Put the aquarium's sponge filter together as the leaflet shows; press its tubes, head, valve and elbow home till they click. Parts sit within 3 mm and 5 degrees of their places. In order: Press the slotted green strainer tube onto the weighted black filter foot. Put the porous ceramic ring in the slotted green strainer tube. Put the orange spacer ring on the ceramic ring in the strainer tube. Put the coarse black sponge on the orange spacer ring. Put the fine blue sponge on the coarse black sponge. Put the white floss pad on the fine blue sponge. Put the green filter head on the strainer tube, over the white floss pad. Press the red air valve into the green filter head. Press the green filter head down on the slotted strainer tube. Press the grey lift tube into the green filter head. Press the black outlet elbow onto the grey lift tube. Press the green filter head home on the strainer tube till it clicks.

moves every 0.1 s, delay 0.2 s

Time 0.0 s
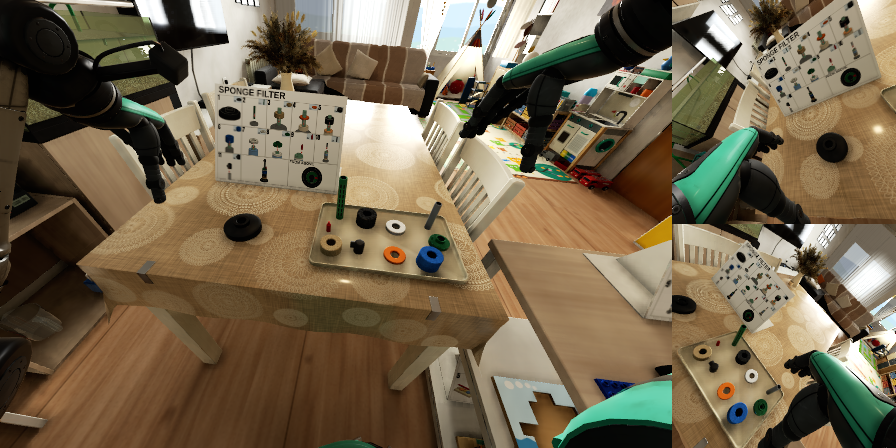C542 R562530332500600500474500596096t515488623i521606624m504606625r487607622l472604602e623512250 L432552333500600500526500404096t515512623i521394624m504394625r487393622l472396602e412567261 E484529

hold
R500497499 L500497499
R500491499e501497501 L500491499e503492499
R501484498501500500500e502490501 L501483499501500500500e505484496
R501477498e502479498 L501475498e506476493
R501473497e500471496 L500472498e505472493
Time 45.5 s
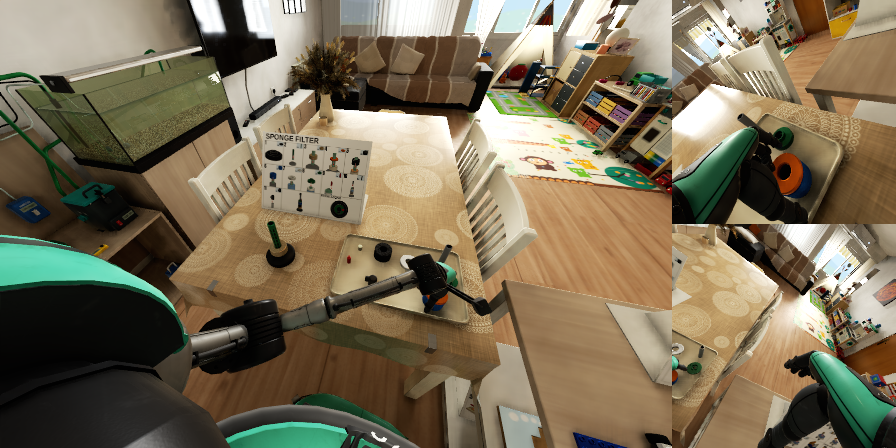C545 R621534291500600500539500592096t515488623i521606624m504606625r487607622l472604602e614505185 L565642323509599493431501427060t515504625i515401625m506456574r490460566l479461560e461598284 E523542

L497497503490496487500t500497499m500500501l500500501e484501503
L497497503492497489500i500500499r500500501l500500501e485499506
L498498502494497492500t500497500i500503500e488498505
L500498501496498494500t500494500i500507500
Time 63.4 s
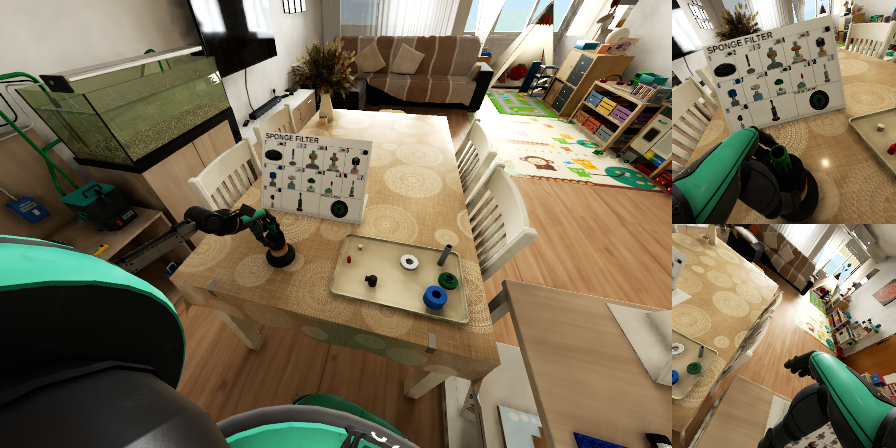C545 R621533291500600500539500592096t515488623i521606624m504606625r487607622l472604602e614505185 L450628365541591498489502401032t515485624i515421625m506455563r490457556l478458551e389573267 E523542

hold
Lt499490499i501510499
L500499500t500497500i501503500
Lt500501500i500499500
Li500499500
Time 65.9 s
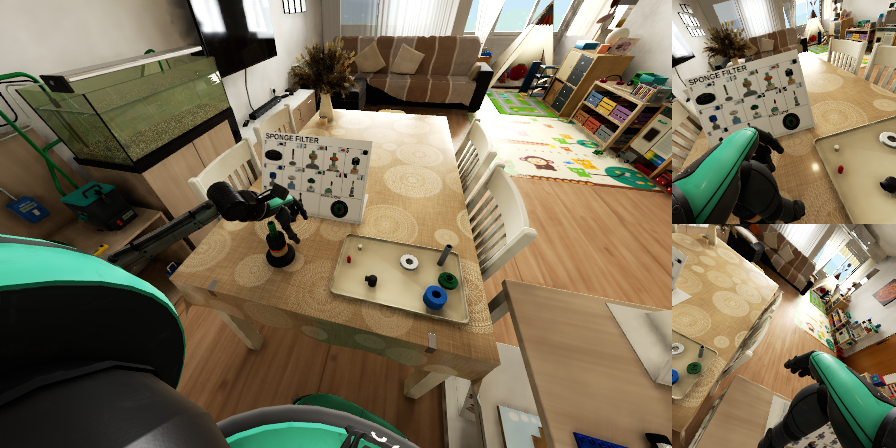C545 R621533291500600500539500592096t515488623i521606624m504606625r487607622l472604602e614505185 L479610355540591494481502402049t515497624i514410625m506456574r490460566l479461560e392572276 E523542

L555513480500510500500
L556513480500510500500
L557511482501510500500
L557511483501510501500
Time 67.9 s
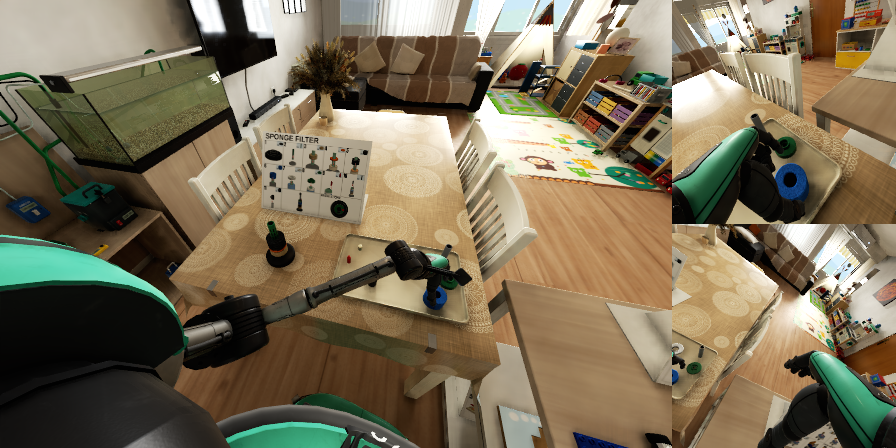C545 R621533291500600500539500592096t515488623i521606624m504606625r487607622l472604602e614505185 L565635324531593478438502422049t515497624i514410625m506456574r490460566l479461560e454598286 E523542

hold
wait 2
L500504501500501500500
L500508501
L501513501
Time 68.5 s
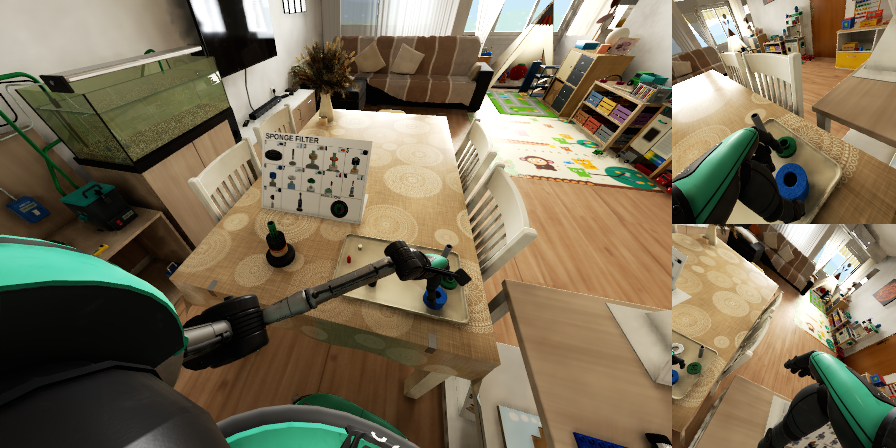C545 R621533291500600500539500592096t515488623i521606624m504606625r487607622l472604602e614505185 L565635324531593478438502422049t515497624i514410625m506456574r490460566l479461560e454598286 E523542

L501516500
L500515500
L499511500t501497500i501503500
L499507500t501491500i501508500
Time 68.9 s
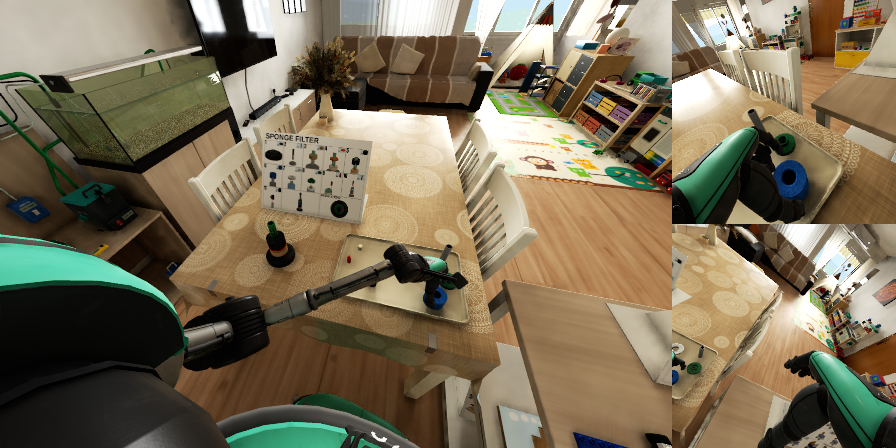C545 R621533291500600500539500592096t515488623i521606624m504606625r487607622l472604602e614505185 L565641324530593478437502422049t515497624i514410625m506456574r490460566l479461560e455598285 E523542

Lt500488500i500512500e499498503
L500501500t500489500i500506500
Lt500497500i500505500
Ll500500499
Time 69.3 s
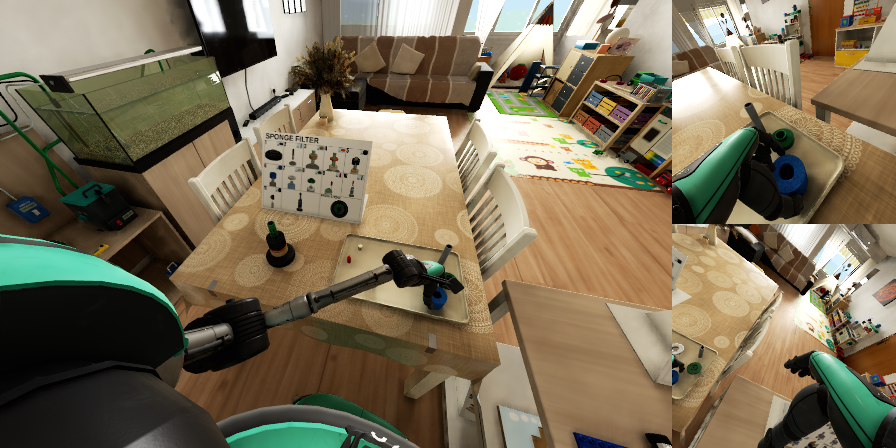C545 R621533291500600500539500592096t515488623i521606624m504606625r487607622l472604602e614505185 L565643324531593478437502422035t515488624i515420625m506456574r490460566l479461560e455598286 E523542

Lt501496499i501509499m500500498r500500498l500500498
Lt501489499i501513499m500500497r500500497l501500497
Lt500487499m500500497r500500497
Lt500485498i501513498m500500497r500500497l501500497
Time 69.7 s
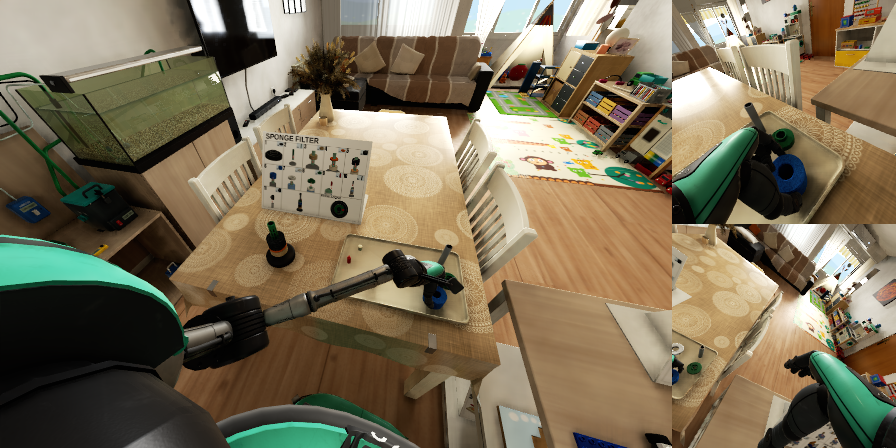C545 R621534291500600500539500592096t515488623i521606624m504606625r487607622l472604602e614505185 L565643324531593478437502422034t515488624i515421625m506456574r490460565l479461559e455598286 E523542

Li501514498m500500497r500500497
Lm500500497r500500497l500500498
L500495500t501486499m500500497r500500497l500500498
L500488500
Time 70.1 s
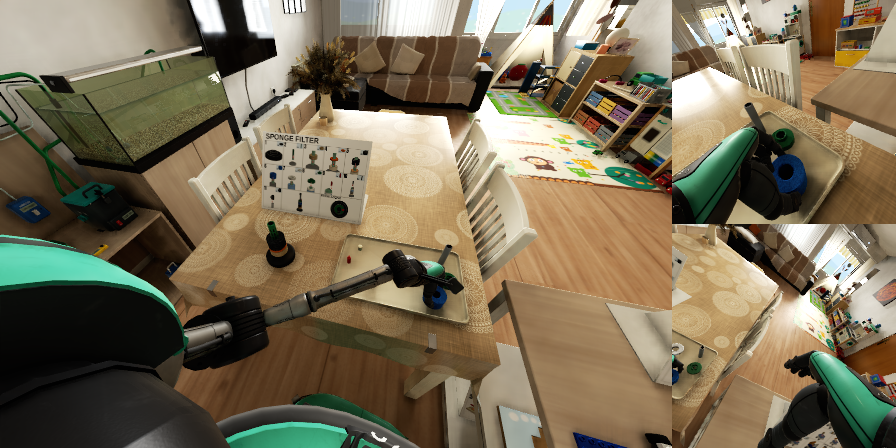C545 R621534291500600500539500592096t515488623i521606624m504606625r487607622l472604602e614505185 L565643324531593478437502422033t515487624i515422625m506456569r490460561l479461555e455598286 E523542

L498476502m500500497r500499498l500499498
L493464503
L481460506500499500500m500500497r499499498l500499498
L465467510500496500500
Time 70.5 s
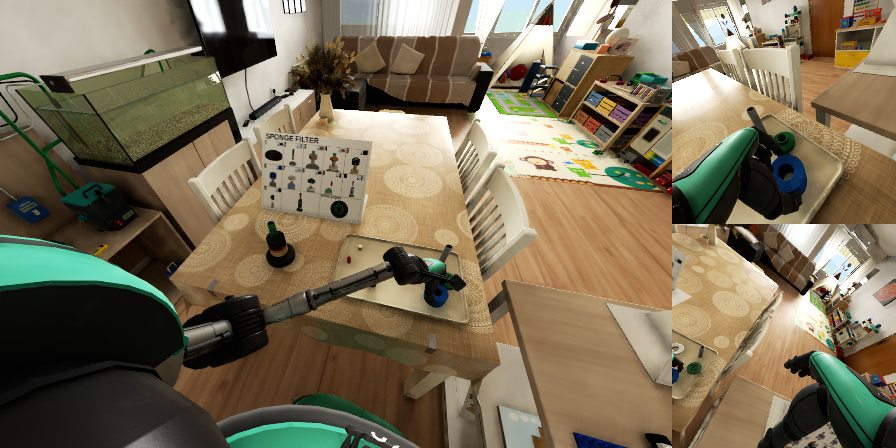C545 R621534291500600500539500592096t515488623i521606624m504606625r487607622l472604602e614505185 L564637324531593478437502422033t515487624i515422625m506456565r491460558l479460553e453597287 E523542

L454475515500493500500m500499498r500499499l500499499
L449480517500492500500
L449482518499492500500
L448484519499492501500r499498499l500499500
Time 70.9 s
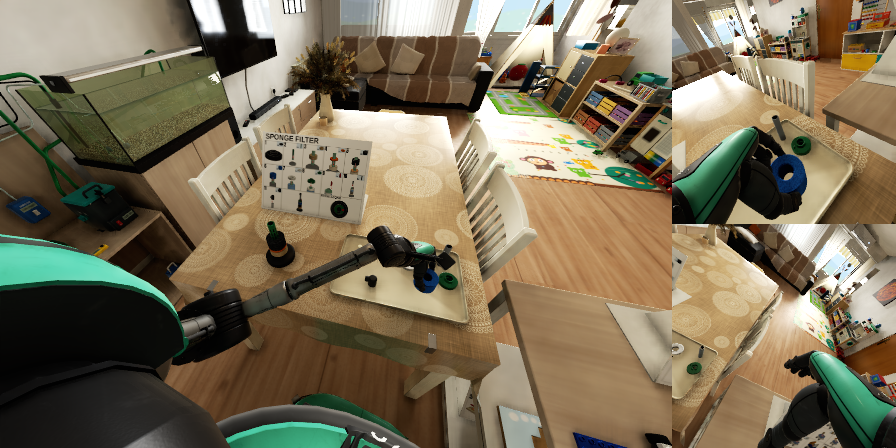C545 R621534291500600500539500592096t515488623i521606624m504606625r487607622l472604602e614505185 L551624329532593481443503418033t515487624i515422625m506455563r490459556l478459551e440596288 E523542

L447484520500493501500
L447484519500493501500
L447484519499493500500e458483498
L447483520499492500500
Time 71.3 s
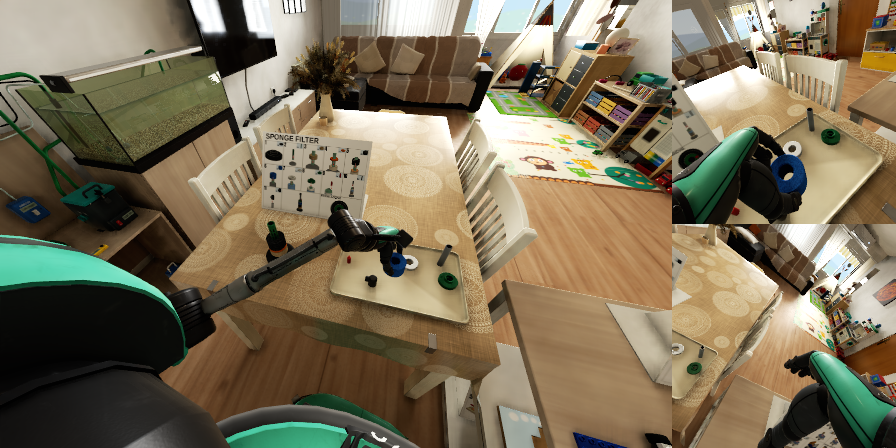C545 R621534291500600500539500592096t515488623i521606624m504606625r487607622l472604602e614505185 L530617337534593484452503413033t515487624i515422625m506455562r490457556l478458551e424593287 E523542

L447482521500492500500
L448483519500492500500
L448484519499493501500
L447484519499493501500
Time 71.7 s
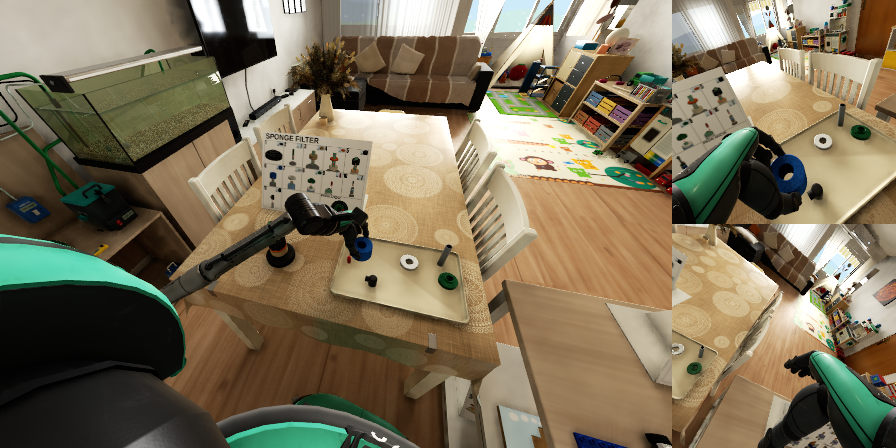C545 R621534291500600500539500592096t515488623i521606624m504606625r487607622l472604602e614505185 L511611344536592487460503408033t515487624i515422625m506455562r490457556l478458551e412587286 E523542

L447484519500493500500
L447486518500492500500
L447488518500492500500
L447491518500492501500
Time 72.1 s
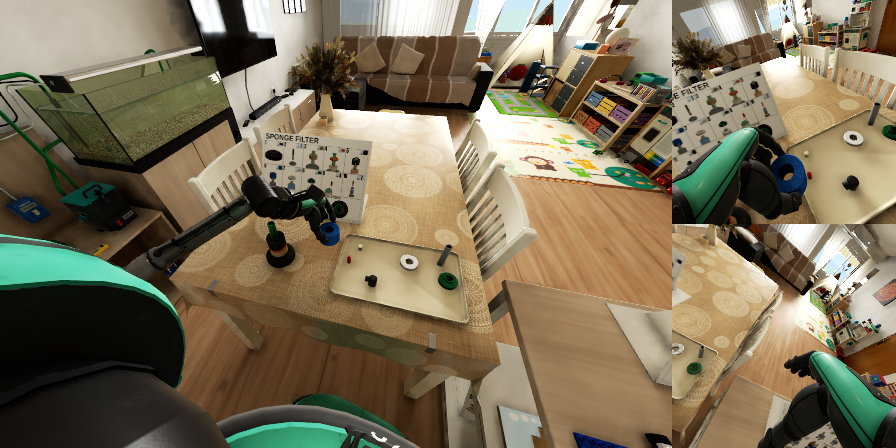C545 R621534291500600500539500592096t515488623i521606624m504606625r487607622l472604602e614505185 L488604352537592491471502404033t515487624i515422625m506455562r490457556l478458551e395574280 E523542

L447493518500492501500
L449493519499491500500
L453496518499492500500
L459501515500495501500
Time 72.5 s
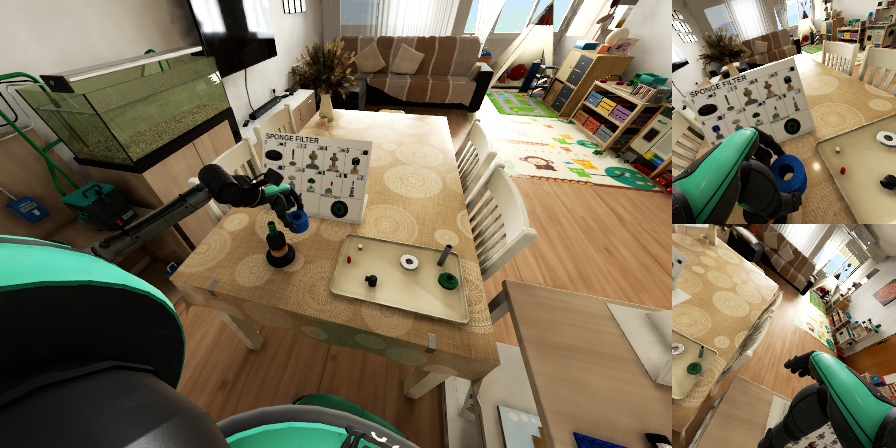C545 R621534291500600500539500592096t515488623i521606624m504606625r487607622l472604602e614505185 L466600360538593496482502402033t515487624i515422625m506455562r490457556l478458551e388568273 E523542

L468506511500497501500
L478510508
L488510505
L495506502
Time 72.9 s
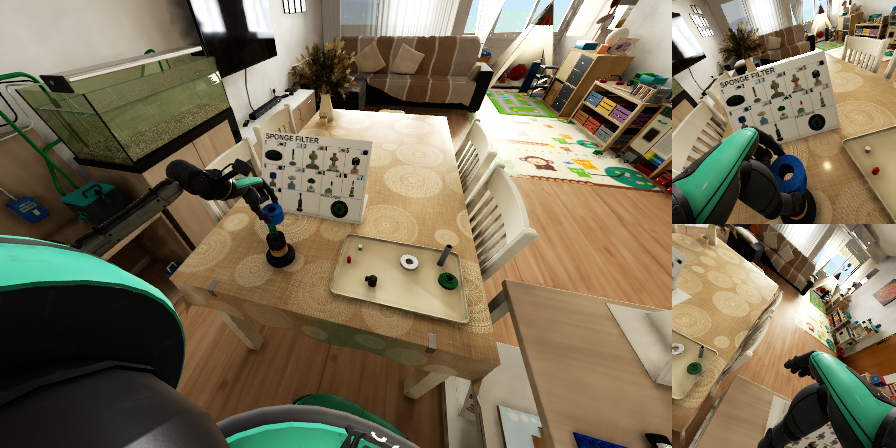C545 R621534291500600500539500592096t515488623i521606624m504606625r487607622l472604602e614505185 L451601366538592498489502401033t515487624i515422625m506455562r490457556l478458551e387569270 E523542

hold
hold
hold
hold
hold
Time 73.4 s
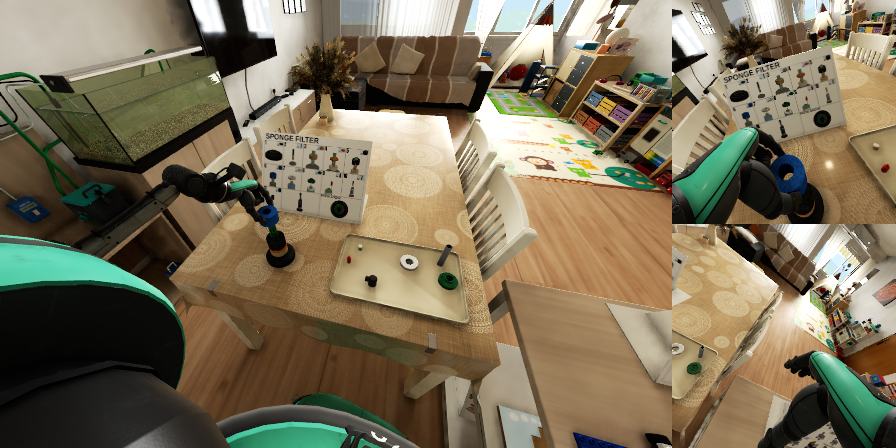C545 R621534291500600500539500592096t515488623i521606624m504606625r487607622l472604602e614505185 L449603367538593498489502401033t515487624i515422625m506455562r490457556l478458551e387569269 E523542

hold
L501501498
L501502497500500499500
L501505497t502486498
L500507498
L500510499
L500511500
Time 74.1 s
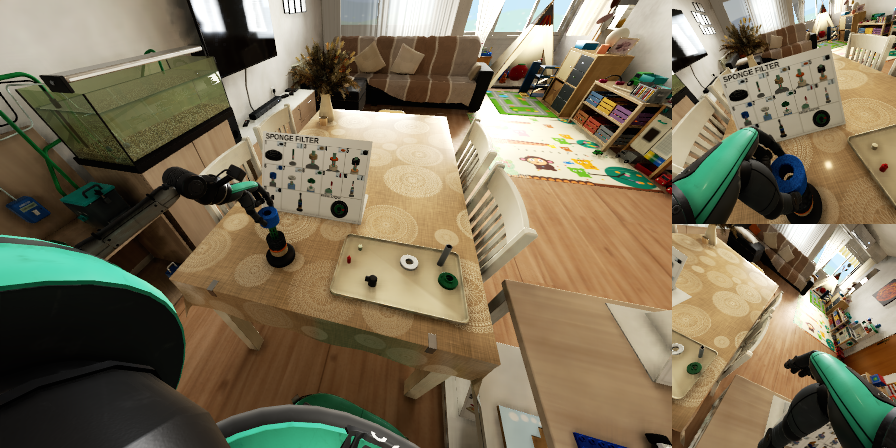C545 R621534291500600500539500592096t515488623i521606624m504606625r487607622l472604602e614505185 L450605366538592498489502401033t515487624i515422625m506455562r490457556l478458551e388570268 E523542

L500516501
L501521501
L501524500
L501522500
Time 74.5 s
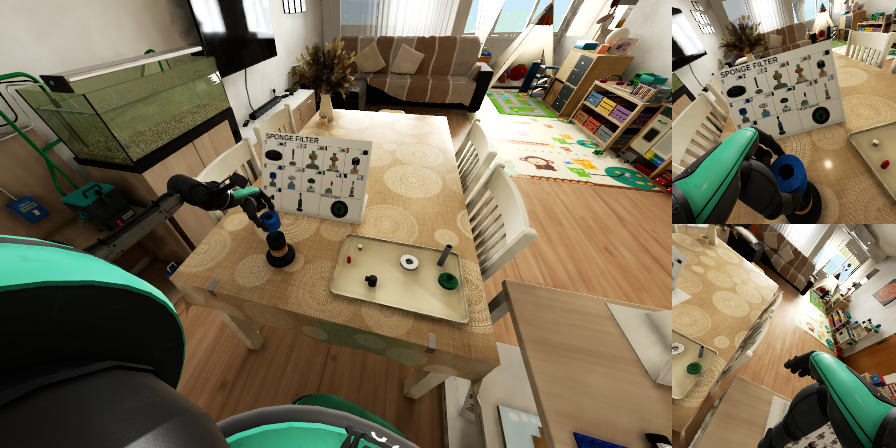C545 R621534291500600500539500592096t515488623i521606624m504606625r487607622l472604602e614505185 L449609366538592498489502401033t516487624i515422625m506455562r490457556l478458551e388571268 E523542

L500517500
L500511500
L500506500
hold
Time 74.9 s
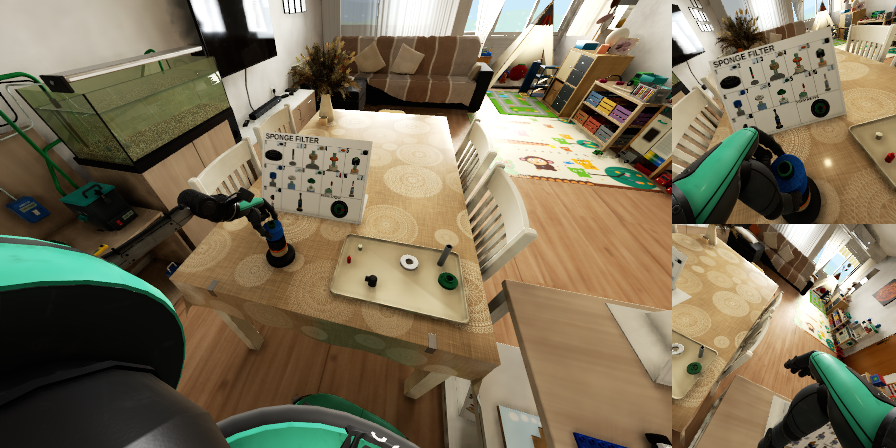C545 R621534291500600500539500592096t515488623i521606624m504606625r487607622l472604602e614505185 L450618366538592497489502401033t516487624i515422625m506455562r490457556l478458551e390574267 E523542

hold
hold
L500499500t500493499i501507499
L500498499t500501500i500501500
Li500499500
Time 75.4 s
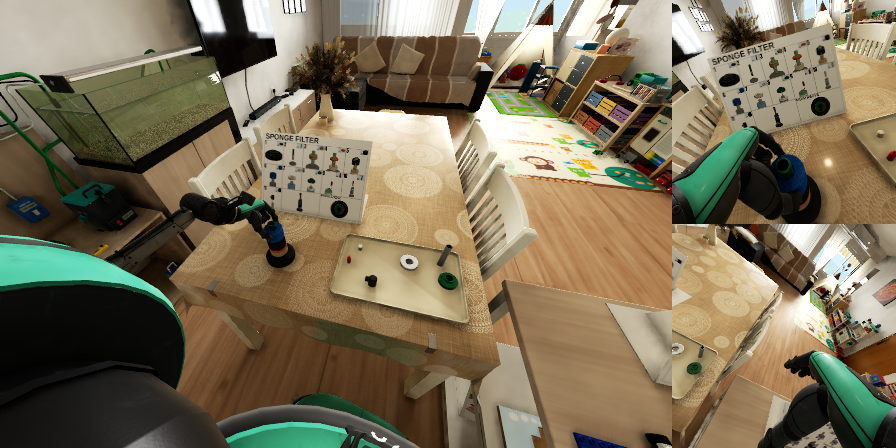C545 R621534291500600500539500592096t515488623i521606624m504606625r487607622l472604602e614505185 L450619366538592498489502401033t515487624i515422625m506455562r490457556l478458551e390574267 E523542

Lt500501500i500498500
Lt500501500i500498500
Lt500502500i500497500
Lt500507500i500492500m500501504r500502504l501502502
